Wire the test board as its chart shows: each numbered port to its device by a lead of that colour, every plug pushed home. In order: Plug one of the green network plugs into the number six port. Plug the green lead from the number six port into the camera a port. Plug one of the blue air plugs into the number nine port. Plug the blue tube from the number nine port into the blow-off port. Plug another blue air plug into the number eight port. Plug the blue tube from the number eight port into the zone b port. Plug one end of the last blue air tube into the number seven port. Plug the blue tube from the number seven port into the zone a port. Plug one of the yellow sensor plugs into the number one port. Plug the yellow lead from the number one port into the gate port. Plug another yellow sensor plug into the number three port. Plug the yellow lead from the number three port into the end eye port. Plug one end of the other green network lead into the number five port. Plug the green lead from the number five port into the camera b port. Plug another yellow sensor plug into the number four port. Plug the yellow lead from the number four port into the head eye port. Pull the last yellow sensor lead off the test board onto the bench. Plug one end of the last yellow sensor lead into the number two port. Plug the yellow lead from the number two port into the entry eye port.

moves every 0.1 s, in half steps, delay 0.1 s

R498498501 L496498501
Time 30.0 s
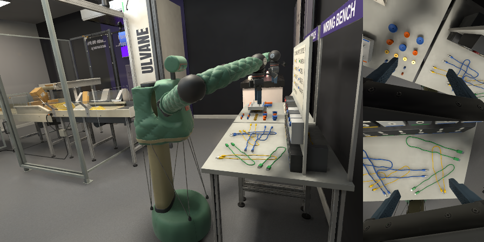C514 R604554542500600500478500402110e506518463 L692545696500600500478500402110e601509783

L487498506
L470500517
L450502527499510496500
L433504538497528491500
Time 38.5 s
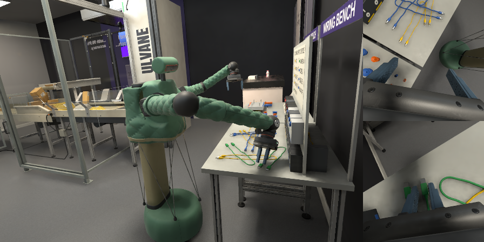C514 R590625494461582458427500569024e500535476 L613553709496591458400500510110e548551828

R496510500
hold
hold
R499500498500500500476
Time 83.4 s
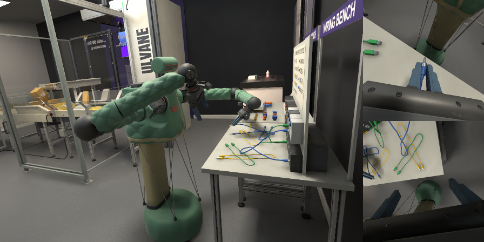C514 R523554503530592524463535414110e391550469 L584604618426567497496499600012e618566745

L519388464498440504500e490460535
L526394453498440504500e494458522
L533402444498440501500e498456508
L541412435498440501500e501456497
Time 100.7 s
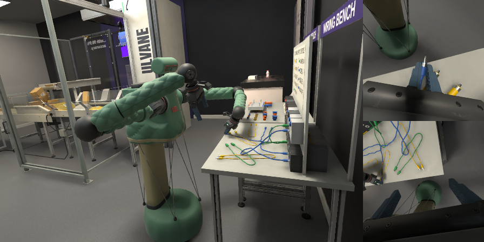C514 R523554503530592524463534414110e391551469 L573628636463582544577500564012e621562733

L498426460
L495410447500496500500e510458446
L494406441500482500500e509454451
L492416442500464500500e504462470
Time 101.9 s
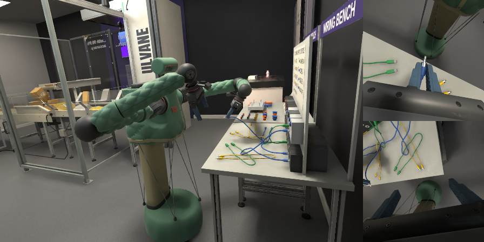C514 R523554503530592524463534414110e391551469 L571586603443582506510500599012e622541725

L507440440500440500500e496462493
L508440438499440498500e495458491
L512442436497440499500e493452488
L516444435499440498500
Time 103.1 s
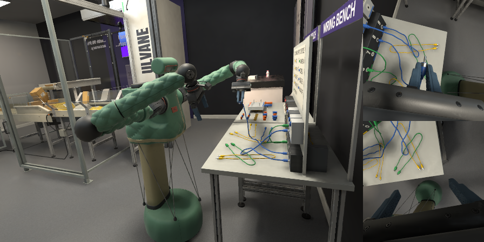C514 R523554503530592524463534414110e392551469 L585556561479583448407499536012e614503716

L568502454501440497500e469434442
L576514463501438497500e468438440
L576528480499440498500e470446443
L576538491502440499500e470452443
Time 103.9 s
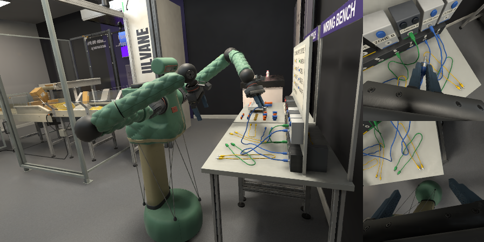C514 R523554503530592524463534414110e392550469 L614565549526583450412499452012e601478697

L564558514502438499500e486498420
L562558515502440499500
L558556513502446499500e516546435
L553554511502454499500e527562447
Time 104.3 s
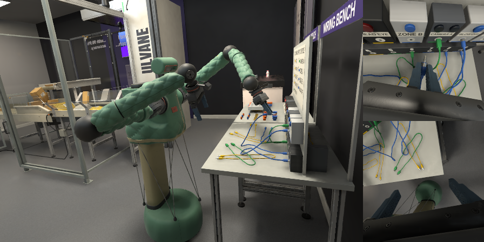C514 R523554503530592524463534414110e392550469 L629578551546583469445499416012e598478682

L544550509502472499500e526556457
L535540505502488499500e518540467
L519520505
L505504504
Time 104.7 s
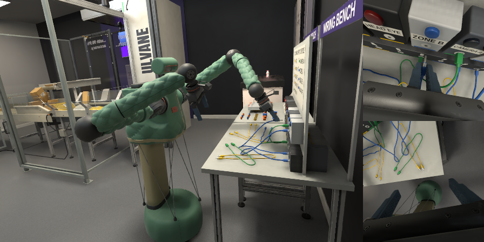C514 R523554503530592524463534414110e392550469 L638588552551583478460500408012e601484678

hold
hold
L510498497499500503500
L521500493500500504500
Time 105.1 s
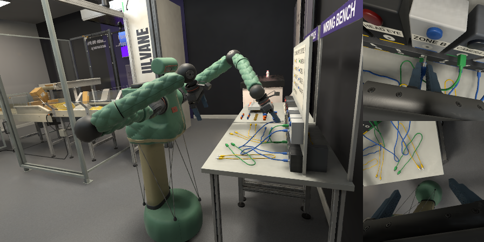C514 R523554503530592524463534414110e392551469 L638588552551583478460500408012e602485678

L524498493
L518498495
L514494497
L511496498
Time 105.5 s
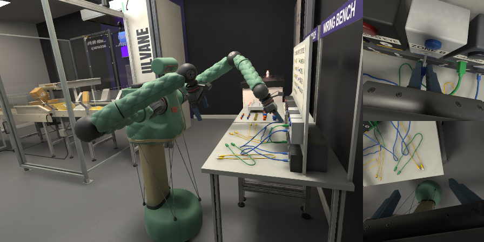C514 R523554503530592524463534414110e392551469 L643589549549584479460500408012e603488677

L509496499
L511496498e502512480
L512496497
L514496497
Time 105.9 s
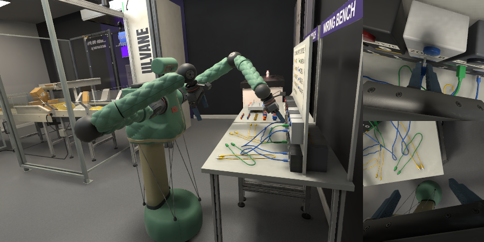C514 R523554503530592524463534414110e392550469 L645589549549585479460500408012e604489676

L514496497
L518496495498502497500
L519498494497500495500
L524498493496500493500
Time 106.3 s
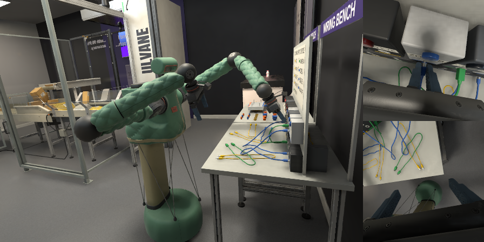C514 R522554503530592524463534414110e392550469 L646589548548585479460500408012e604490675

hold
L514498497
L509498499498500497500
L501496502499500498500
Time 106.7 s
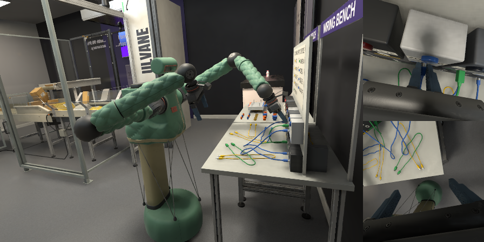C514 R522554503530592524463534414110e392550469 L647588548549585479460500408012e604491675

L499496503
hold
hold
L501496502499500498512
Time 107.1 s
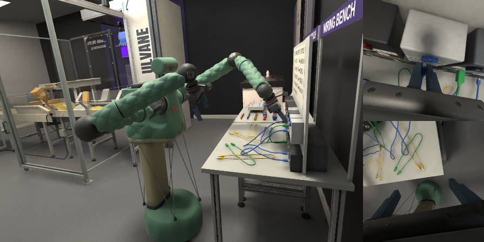C514 R523554502530592524463534414110e392550469 L647588548549585479460500408012e604490675

hold
hold
hold
L496494505
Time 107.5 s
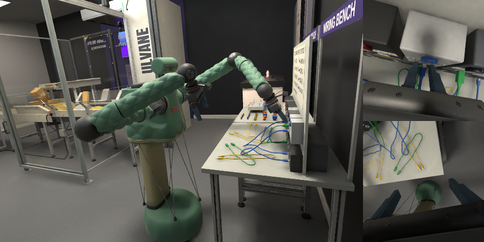C514 R523554503530592524463534414110e392550469 L647588548549584479460500408024e604490675

L487482514e495496496
L476470527500498500500e492484507
L472464555499484498500e491476521
L477470585498468497500e505492541
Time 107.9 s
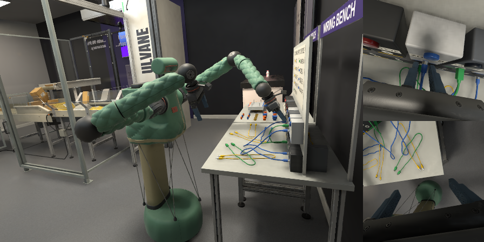C514 R523554503530592524463534414110e392551469 L645586550549584479460500408024e603487678

L489486610499456494500e508498546
L501500622499448491500e505496541
L508512622498446489500e516518539
L511522623501444490500e525534539
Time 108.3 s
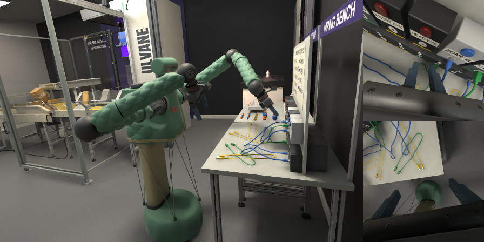C514 R523554503530592524463534414110e392550469 L642582570557582493488500401024e602483689

L516530625501444490500e535554540
L518534624503444489500e530546531
L519538621504444491500e533558529
L518540619506442490500e533562529
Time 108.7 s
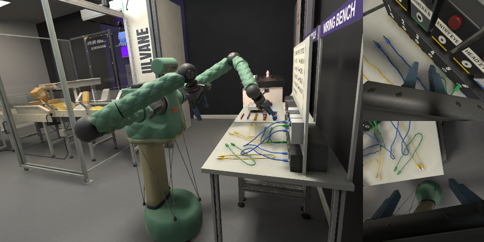C514 R523554503530592524463534414110e392551469 L645588595561577516526499404024e608490700

L520544620507442492500e528558525
L521546617507444492500e520542514
L519548614507444492500e517538509
L515552611509444492500e517542506
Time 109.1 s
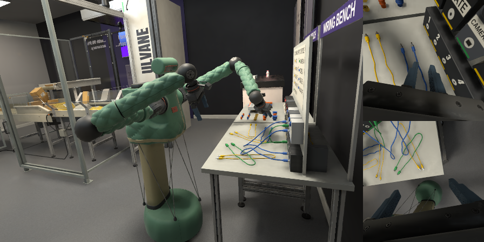C514 R523554503530592524463534414110e392551469 L650599621552572545566500425024e613500709

L515550598509448495500e518546503
L514550584507454496500e518546503
L510544561505472497500e514538501
L505536541503488498500
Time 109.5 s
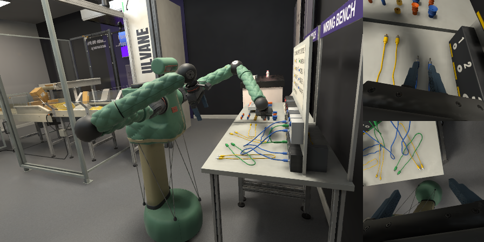C514 R523554503530592524463534414110e391551469 L653608638537568563586500449024e615506712

L500518521
L501504509
hold
L499498503
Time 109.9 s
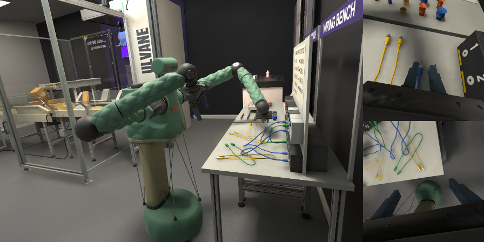C514 R523554503530592524463534414110e391551469 L654613644535567566589500454024e616509714

L499502503
L501518509500496500500
L503536514500494500500
L504546519500494500500
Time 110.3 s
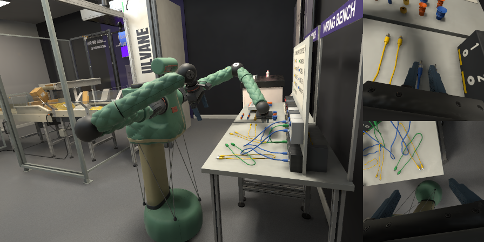C514 R523554503530592524463534414110e392551469 L654615644534567566589500454024e617510714

L505546518498494501500e511534487
L503540512e509528483
L500530507499498498500
L498520501
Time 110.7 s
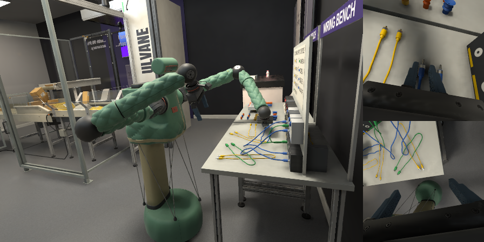C514 R523554503530592524463534414110e391551469 L655625647531567568591501458024e619517713

L498510501
L499504503
hold
hold
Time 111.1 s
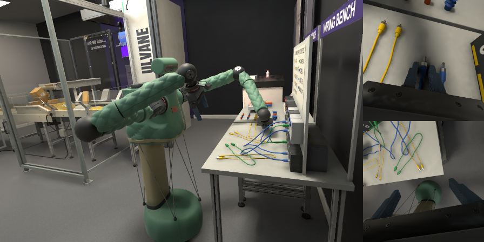C514 R523554503530592524463534414110e391551469 L655628647531567568591500458024e619518712

L498498501500500500476
hold
hold
hold
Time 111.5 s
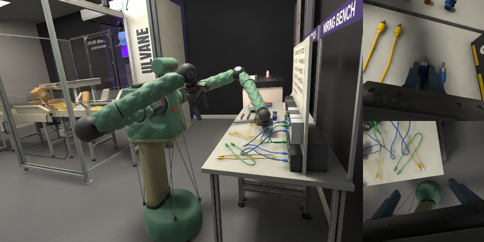C514 R523554503530592524463534414110e391551469 L655628647531567568591500458012e619518712

hold
hold
L504476502
L509450499
L510416494e489462497
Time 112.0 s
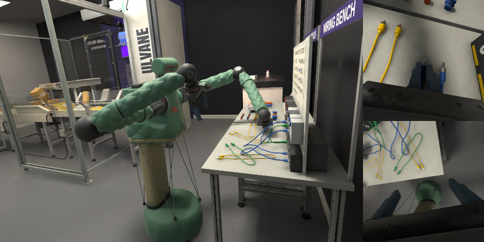C514 R523554503530592524463534414110e391551469 L655627647531567568591500458012e619517713

L512394489e485452495
L509378479e482446489
L506374471500502500500e480446486
L505372456500516500500e477442481
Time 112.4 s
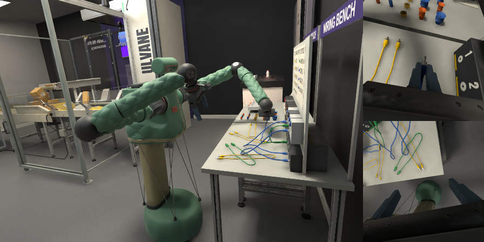C514 R523554503530592524463534414110e391551469 L658607644531567568591500458012e615507715

L501376446500532500500e474440483
L493382432500542500500e473442476
L486392420500546500500e476450470
L480408405500546500500e480458456
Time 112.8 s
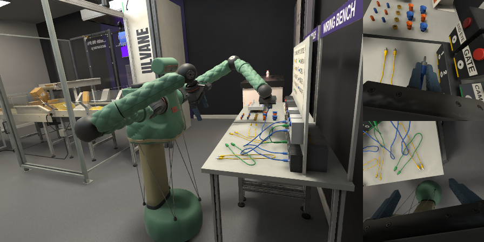C514 R523554503530592524463534414110e391551469 L658581632543567560581500442012e609493713

L476422394498544501500e482466448
L468438384498544501500e485476437
L463454379498544501500e489484433
L454472376498544501500e492492426
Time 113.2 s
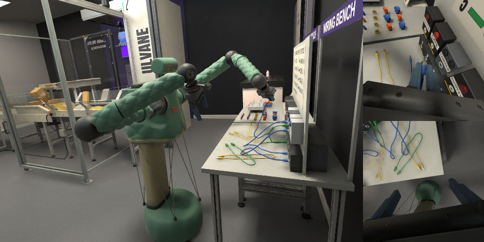C514 R523554503530592524463534414110e392551469 L653565610560568543559500419012e605484705

L447486376498544501500e496500424
L443504381497544499500e498510425
L437516382498546501500e498516425
L434528385498546501500e500522424
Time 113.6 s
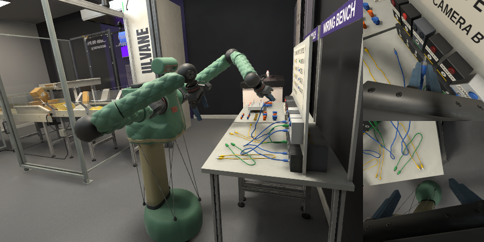C514 R523554503530592524463534414110e392551469 L641563581571568520527500404012e602482689

L430538386498546501500e502528423
L431550392498544501500e506536425
L431560399498546501500e507544427
L435572406500546500500e510550432
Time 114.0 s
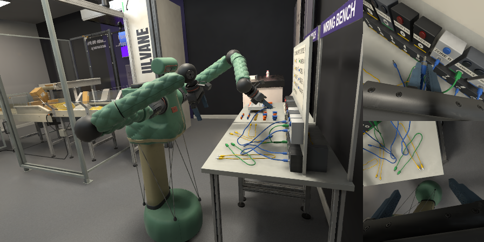C514 R523554503530592524463534414110e392550469 L629570560573568499498500400012e602485678

L439582413498544501500e510558432
L449594423499538503500e513568435
L461604432499532503500e513576435
L487612441498520501500e513586430
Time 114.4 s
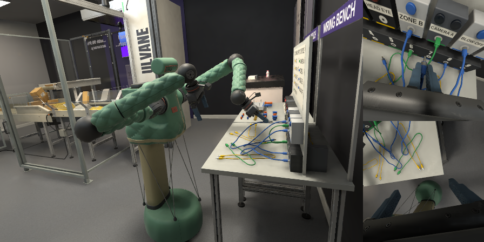C514 R523554503530592524463534414110e392550469 L616587540569569477468500405012e603495666

L514612453e511590431
L538598462e511588443
L551576473500500500500e509574460
L545556490e509556479
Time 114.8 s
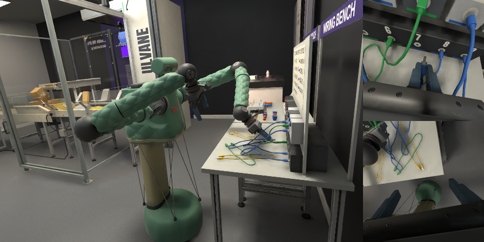C514 R523554502530592524463534414110e392550469 L618609529566569471460500408012e606510654

L531540510e508540491
L523526519
L521516520
L520508519
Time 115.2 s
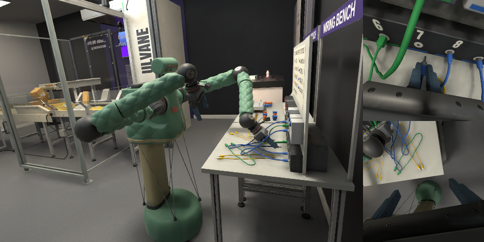C514 R523554503530592524463534414110e392550469 L625619528566569471460500408012e608517653

L517504518
L512500514
L506498510
hold
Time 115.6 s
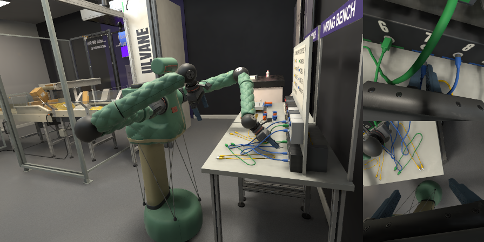C514 R523554503530592524463534414110e392550469 L629621531566569471460500408012e609519656

L500496504
hold
hold
L511496498498500497500
L520496495497500495500e497514483
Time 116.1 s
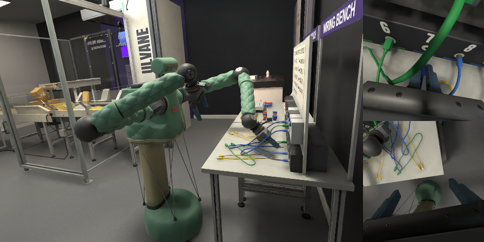C514 R523554503530592524463534414110e392550469 L629621532566569471460500408012e609519656

L522498494e496514481
L518498495e497514483
L513496495
L510496497
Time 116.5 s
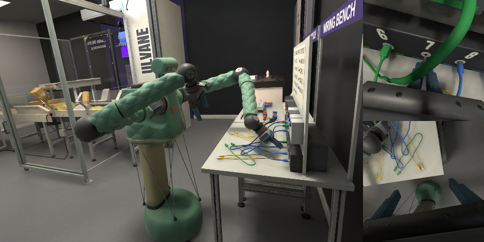C514 R523554503530592524463534414110e392550469 L634621530568567470460500408012e609519655

L508496498
L508496498
L512498497
L514498497
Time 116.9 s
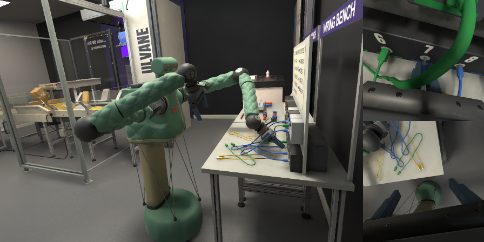C514 R523554503530592524463534414110e392550469 L635621529568567470460500408012e609520655

L516498496
L514498497499500498500
L518498495
L519498494498500497500
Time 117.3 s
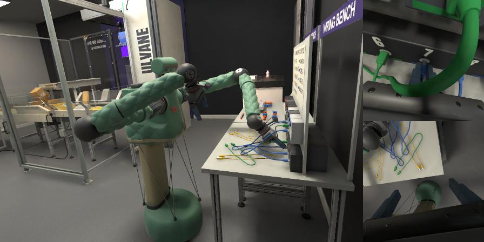C514 R523554503530592524463534414110e392550469 L637621528568567471460500408012e610521655

L516498496
L512498497
L504498500e495506487
L499496503500500500500
L498496504
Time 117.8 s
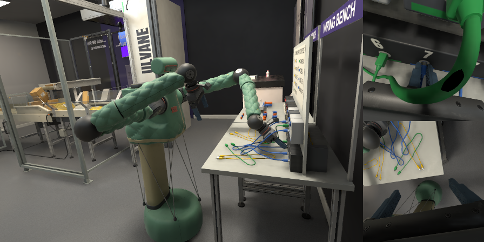C514 R523554503530592524463534414110e392550469 L638621528568567470460500408012e609521654

hold
hold
L498496504500500500512
hold
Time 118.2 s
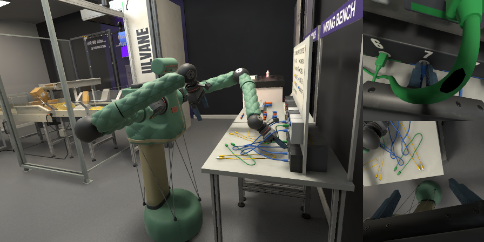C514 R523554503530592524463534414110e392551469 L638621528568567471460500408012e609520655

hold
hold
hold
L491486505
L482474508
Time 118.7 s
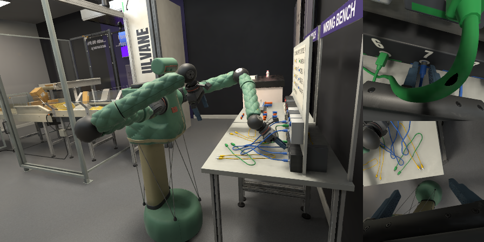C514 R523554503530592524463534414110e392551469 L638620528568567471460500408024e609520655

L467460503
L458454494e487482482
L448444481e479474471
L446434474e474468467
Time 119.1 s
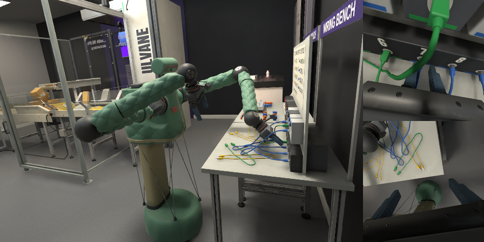C514 R523554503530592524463534414110e392551469 L632614528568567471460500408024e608516655

L454418480e476464479
L469402495e482456497
L487392510e487452514
L503394526500498500500e491452528
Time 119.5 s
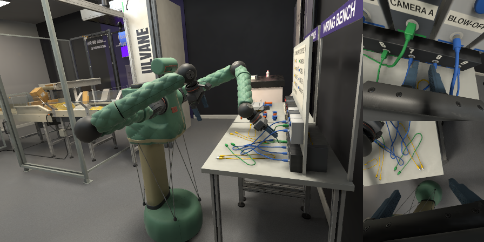C514 R523554502530592524463535414110e392550469 L623598524568567471460500408024e603505653

L520414560500488504500e500462544
L529450591502476508500e509476552
L540478613503468510500e516490556
L542498621503464510500e518500556
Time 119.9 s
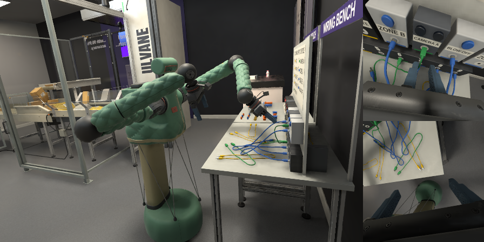C514 R523554503530592524463534414110e392550469 L626581534569569477468500405024e603495665

L542516621502462511500e519508554
L539528616502462511500e521516548
L536544611502462511500e523528540
L532564604502462511500e527540531
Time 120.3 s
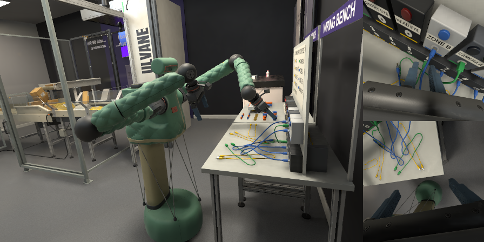C514 R523554503530592524463534414110e392550469 L634584558567574495493499400024e607494679

L524586583500462512500e528556509
L515600558499462510500e527566487
L508602537499466510500e523572471
L501594522498470508500e518566467
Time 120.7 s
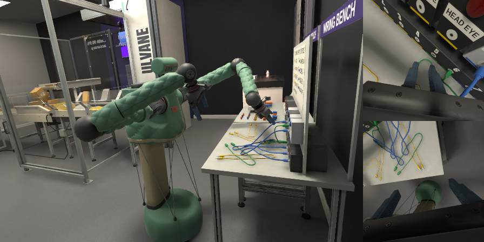C514 R523554503530592524463534414110e392551469 L640603576559580514523500403024e613506683

L498568513499482505500
L498546508499492503500
L499522505
hold
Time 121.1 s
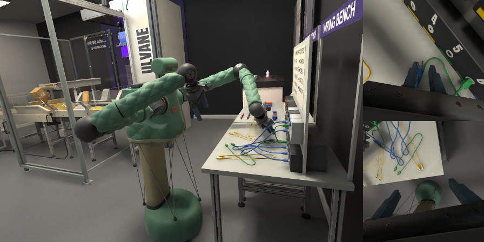C514 R523554502530592524463535414110e392551469 L640617578554582520534500406024e615513681

L499498503
hold
hold
hold
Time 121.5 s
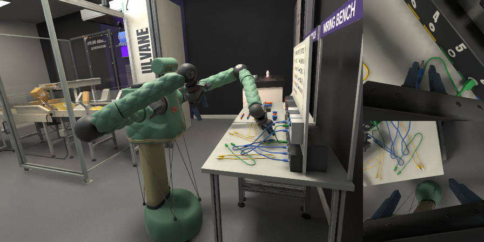C514 R523554503530592524463534414110e392551469 L640618578554582520534500406024e615514681

L496520505500508500496
L491542505500516500500
L492542507e507528492
L496522505e502516487
